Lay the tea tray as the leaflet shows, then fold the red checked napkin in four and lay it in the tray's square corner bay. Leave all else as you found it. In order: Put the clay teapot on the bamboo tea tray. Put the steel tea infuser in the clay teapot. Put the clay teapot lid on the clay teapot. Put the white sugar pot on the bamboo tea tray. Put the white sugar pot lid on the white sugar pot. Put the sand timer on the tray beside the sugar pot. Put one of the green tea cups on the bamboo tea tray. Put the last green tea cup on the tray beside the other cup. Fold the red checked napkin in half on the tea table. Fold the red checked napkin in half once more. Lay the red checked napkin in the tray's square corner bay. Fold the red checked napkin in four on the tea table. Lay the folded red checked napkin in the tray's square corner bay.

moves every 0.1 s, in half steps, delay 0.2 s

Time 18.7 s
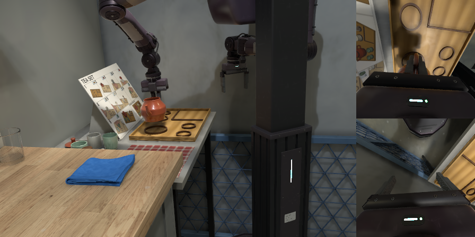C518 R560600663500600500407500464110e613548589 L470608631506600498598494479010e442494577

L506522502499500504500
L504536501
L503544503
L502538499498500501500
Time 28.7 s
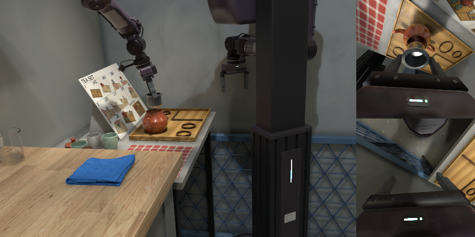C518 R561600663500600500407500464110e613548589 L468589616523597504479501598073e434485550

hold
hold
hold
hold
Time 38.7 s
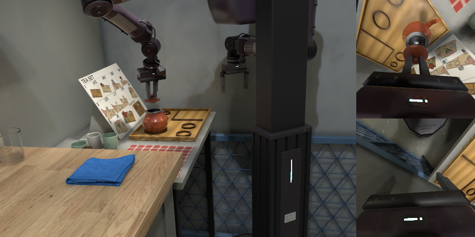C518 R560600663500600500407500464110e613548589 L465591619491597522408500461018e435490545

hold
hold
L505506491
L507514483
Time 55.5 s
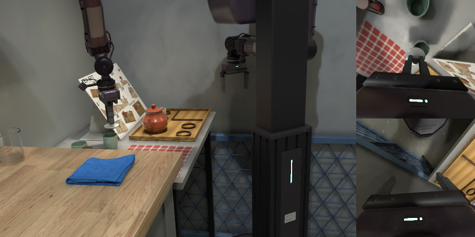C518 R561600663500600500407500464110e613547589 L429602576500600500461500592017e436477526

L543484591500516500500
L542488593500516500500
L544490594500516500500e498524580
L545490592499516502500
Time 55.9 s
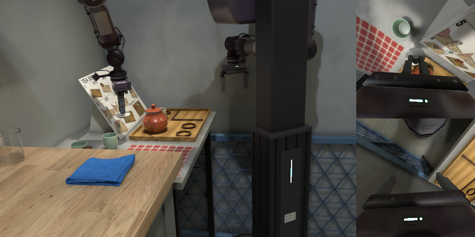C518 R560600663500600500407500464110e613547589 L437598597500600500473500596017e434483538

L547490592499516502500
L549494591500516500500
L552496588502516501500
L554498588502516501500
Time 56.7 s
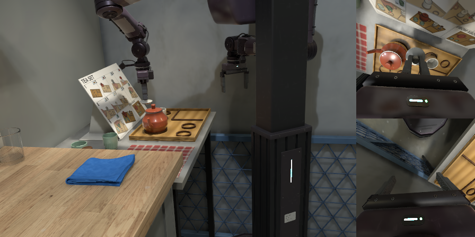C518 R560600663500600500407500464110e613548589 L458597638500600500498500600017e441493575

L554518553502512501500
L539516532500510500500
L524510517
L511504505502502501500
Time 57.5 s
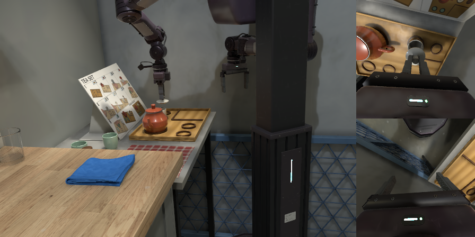C518 R561600663500600500407500464110e613548589 L474603656500600500511500599017e454498593

L482520499
L484528498
L490530497
L497528497
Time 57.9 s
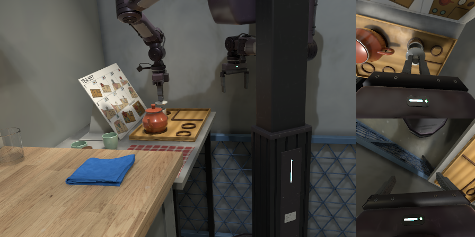C518 R561600663500600500407500464110e613548589 L472605656500600500511500599017e454499594

L501522498500500500520
L502512499
L502502499
hold
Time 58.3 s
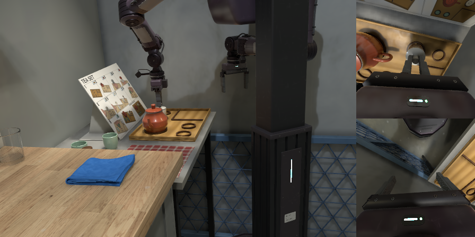C518 R560600663500600500407500464110e613548589 L470611656500600500511500599017e456502594

hold
hold
L501494498
L502480499
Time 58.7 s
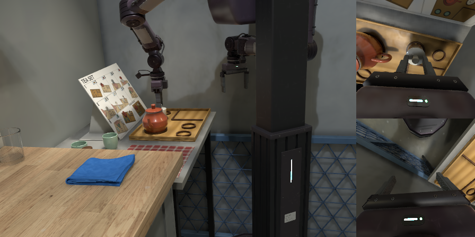C518 R561600663500600500407500464110e613548589 L470612656500600500511500599037e457502595

L500464494
L487450471500502500500
L474446447499506498503
L461460424497508495500
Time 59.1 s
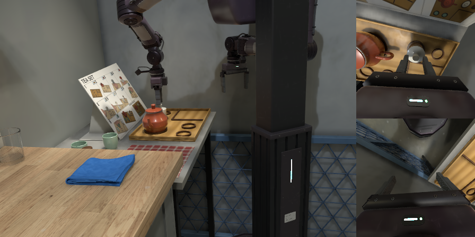C518 R561600663500600500407500464110e613548589 L470607655500600500512500599037e455500593

L455476410498506493504
L454488406498506493500
L454494406497508495504
L456496406497508495500e471474425
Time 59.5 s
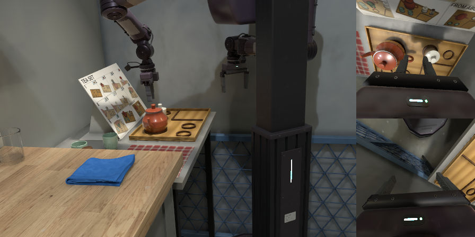C518 R560600663500600500407500464110e613548589 L461599638503600499517501599041e443494578

L457496404497508495500
L457498404499508496500
L459500403500508494503
L459500403498508493500
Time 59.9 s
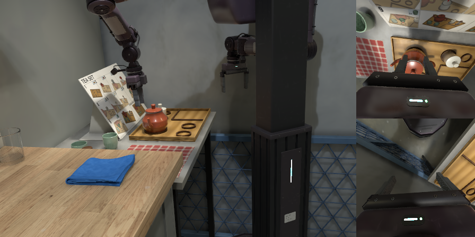C518 R560600663500600500407500464110e613547589 L450598617507600497523502597042e436489560

L458502405497506495500
L458504405497506495500
L459502403499508496503
L459502403499508496500
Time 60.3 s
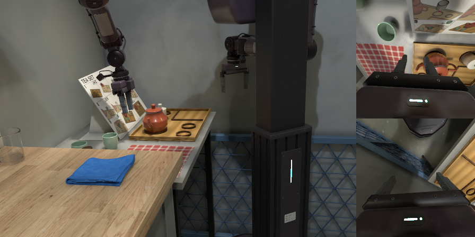C518 R560600663500600500407500464110e613547589 L440599595511599495528502596045e434484543

L461504402497508495500
L461504402497508495500
L461504404499508496503
L461506404499506496500
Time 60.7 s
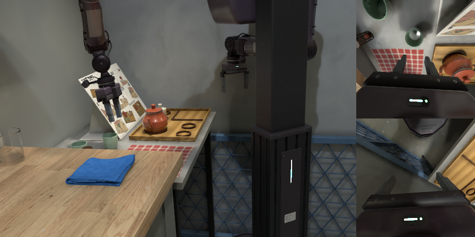C518 R560600663500600500407500464110e613547589 L431600574515599493534502594048e435479530

L461506402497506495500
L461506402497508495500
L463506404499508496500
L466506413499506496500
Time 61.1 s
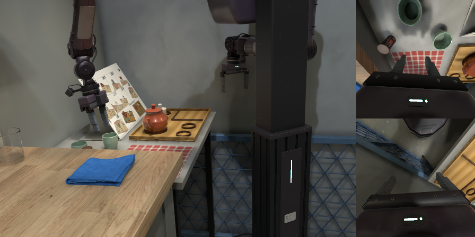C518 R560600663500600500407500464110e613547589 L422602552518598491540501592051e437475522

L472504423499506496503
L482502447
L488500470500502500500
L496498484
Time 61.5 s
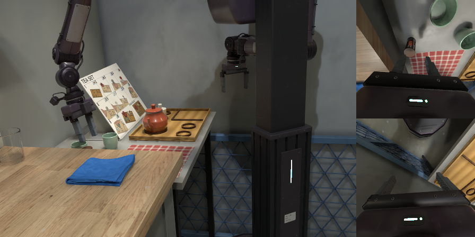C518 R560600663500600500407500464110e613547589 L414604534522597489544500590051e438474520

hold
hold
hold
hold
hold
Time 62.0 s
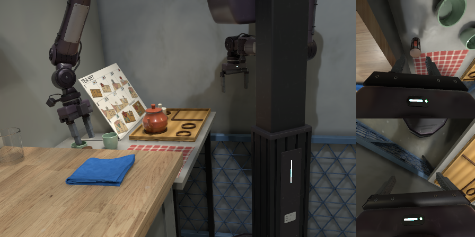C518 R560600663500600500407500464110e613547589 L413604531521597489545500589054e438474520

L502514501
L502532499
L501548498
L501554498
L502544499
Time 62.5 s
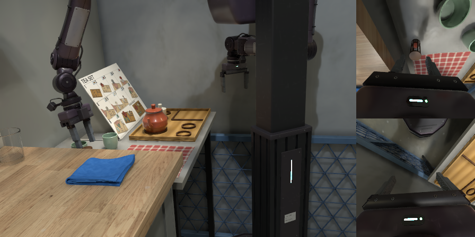C518 R561600663500600500407500464110e613547589 L413607531522597489545500589054e438476522

L504526499
L504510499
hold
hold
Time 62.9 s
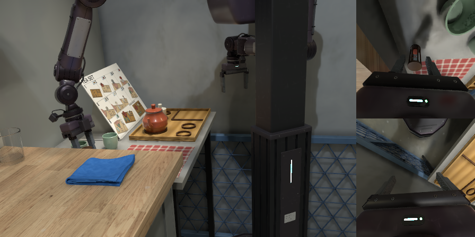C518 R560600663500600500407500464110e613547589 L413617532522597489545500589054e436483528

L502498499500500500460
L502498499500500500460
L502498499500500500460
L502498499500500500460
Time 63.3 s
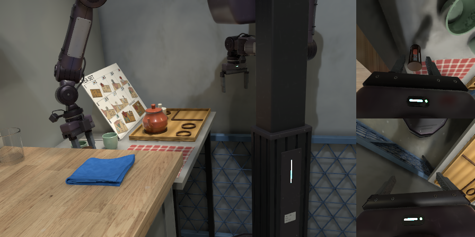C518 R561600663500600500407500464110e613547589 L413617532522597489545500589054e436483529

L502498499500500500464
hold
L502496499
L504480501
L506462508499496502500
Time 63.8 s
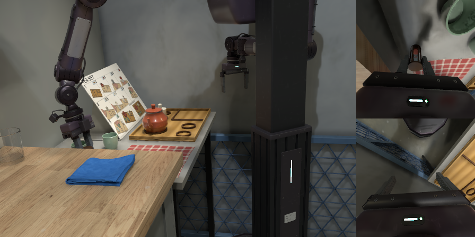C518 R560600663500600500407500464110e613547589 L413617531522597489545500589034e436483529

L521450535500488500500
L536446564500480500500
L542452585500476500500
L544460594500474500500
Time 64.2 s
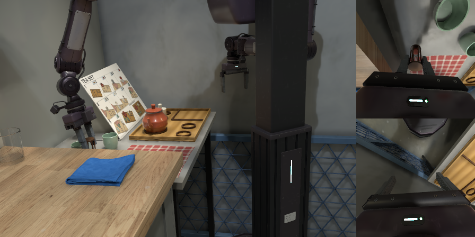C518 R560600663500600500407500464110e613547589 L416609537522597490539500592034e437478524

L541468597501474498500
L537472598501474498500
L536474600500474500500
L536474602500474500500
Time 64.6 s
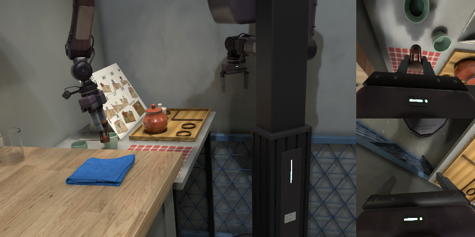C518 R561600663500600500407500464110e613547589 L425601558524597495520500598034e437475523

L536476602500476500500
L536478602500476500500
L533480603500474500500e487514552
L531482602500474500500
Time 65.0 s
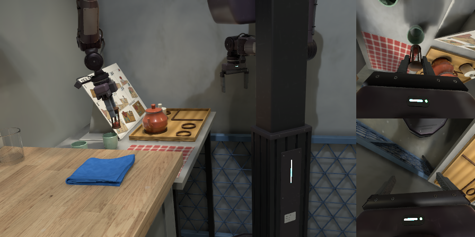C518 R560600663500600500407500464110e613547589 L432596581524597499500500600034e436478528

L530482606502476501500
L534488601500476500500
L534488601500474500500
L536490602500474500500
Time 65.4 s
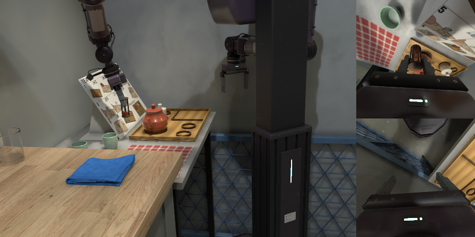C518 R560600663500600500407500464110e613548589 L439593604524597504481500598034e434481540

L536494602502474501500
L537496602502474501500
L539498603499476502500
L540502601499476502500
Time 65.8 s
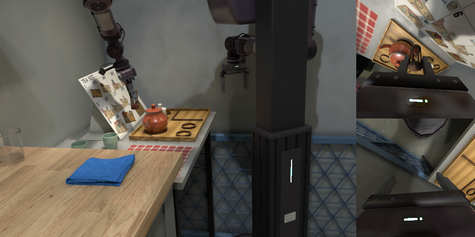C518 R560600663500600500407500464110e613548589 L446591627523597509462500592034e434486554

L543508597502474501500
L548512595502474501500e536524585
L551518591500474500500e544522585
L556522589502476501500
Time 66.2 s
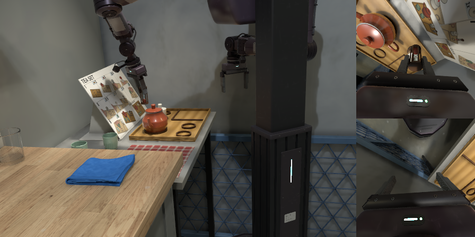C518 R560600663500600500407500464110e613548589 L454593650520597513444501583034e439491572

L562530582501476502500
L564534576501474502500
L561536563502476501500
L557536549500480500500
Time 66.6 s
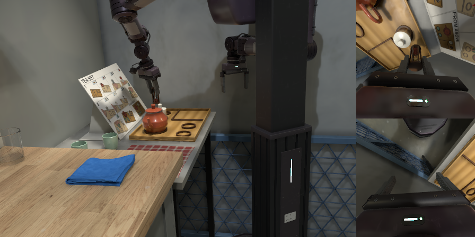C518 R560600663500600500407500464110e613548589 L467599670517597517429501571034e450497589

L541526532500486500500
L525514515502492501500
L511504505502496501500
hold
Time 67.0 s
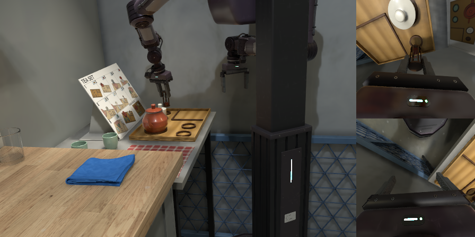C518 R561600663500600500407500464110e613548589 L477607680515597519421501561034e463504600

hold
hold
hold
hold
L501498496
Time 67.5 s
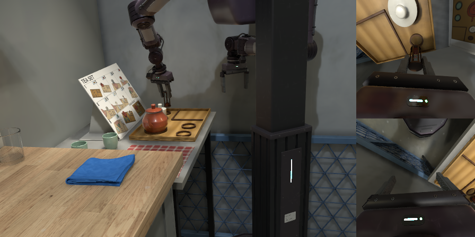C518 R561600663500600500407500464110e613548589 L478607680515597519420500560034e464504601

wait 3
L493506488
L487516480
L489524480
L494526486
